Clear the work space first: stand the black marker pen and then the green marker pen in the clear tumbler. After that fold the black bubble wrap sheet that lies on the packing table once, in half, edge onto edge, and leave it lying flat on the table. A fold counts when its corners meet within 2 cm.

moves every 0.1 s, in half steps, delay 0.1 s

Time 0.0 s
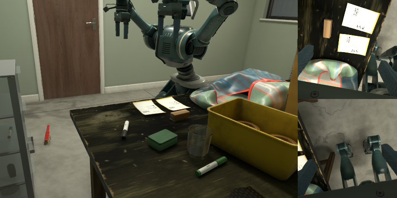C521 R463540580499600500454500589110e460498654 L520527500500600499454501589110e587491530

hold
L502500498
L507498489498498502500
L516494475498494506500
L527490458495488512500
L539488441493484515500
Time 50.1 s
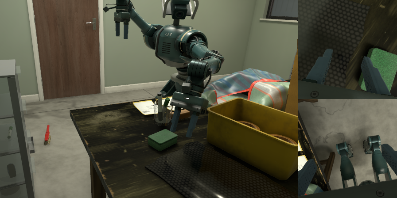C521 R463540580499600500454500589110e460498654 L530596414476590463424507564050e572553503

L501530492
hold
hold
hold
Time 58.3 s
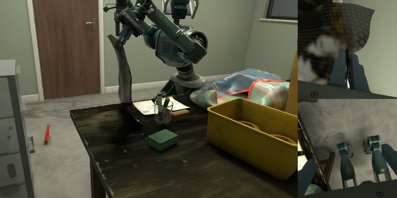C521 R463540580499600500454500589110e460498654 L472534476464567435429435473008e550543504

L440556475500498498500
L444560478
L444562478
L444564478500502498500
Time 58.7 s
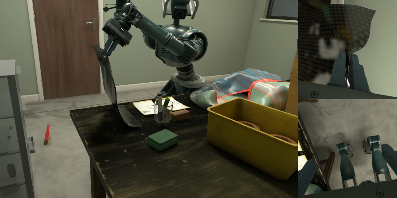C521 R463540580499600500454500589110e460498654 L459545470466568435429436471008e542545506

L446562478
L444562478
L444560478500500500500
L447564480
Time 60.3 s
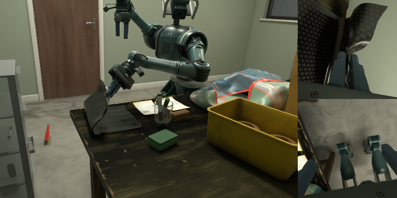C521 R463540580499600500454500589110e460498654 L462587472454556430441423476008e562564504

hold
hold
hold
hold
L517512509500498502500
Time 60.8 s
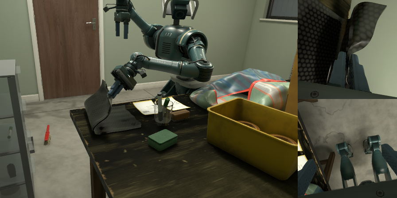C521 R463540580499600500454500589110e460498654 L464587472454555430442422476008e563564504

L535524519500496504500
L548532526498496504500
L550534528498496504500
L554538530498496504500
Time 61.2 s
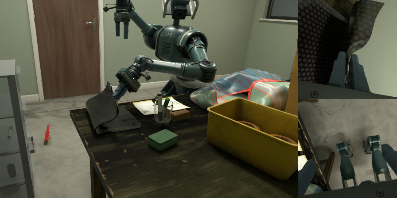C521 R463540580499600500454500589110e460498654 L469591476454554429444421476008e569564504

L552538528500496504500
L542542523500496502500
L531542516500496502500
L519544512
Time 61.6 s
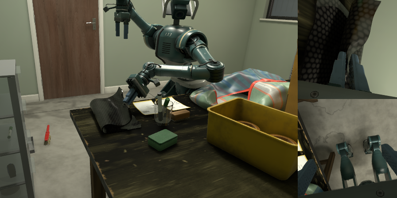C521 R463540580499600500454500589110e460498654 L479598481455552428446419475008e577564505

L512538505
L504524502
hold
L500500500
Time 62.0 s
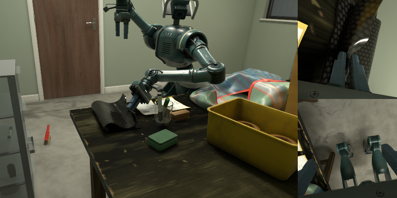C521 R463540580499600500454500589110e460498654 L483606483456552427447419475008e579566506

hold
L500500500500500500520
hold
hold
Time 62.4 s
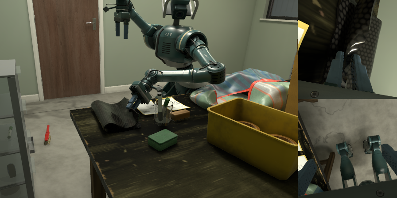C521 R463540580499600500454500589110e460498654 L483607483456552427447419475019e579566506

hold
L504498500
L519492508500500496500
L537486515503500492500
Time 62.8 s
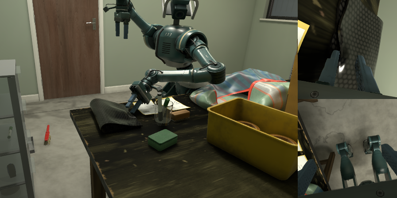C521 R463540580499600500454500589110e460498654 L483607483456552427447419475028e579566506

L545482518503500490500
L541486515503500492500
L525492508
hold
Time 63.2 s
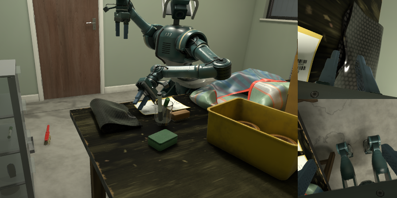C521 R463540580499600500454500589110e460498654 L492603487459556428442423474028e585561506

L500500500
hold
L498496500502500498500
L489480491505502492500
L474464478505504486500e477490492
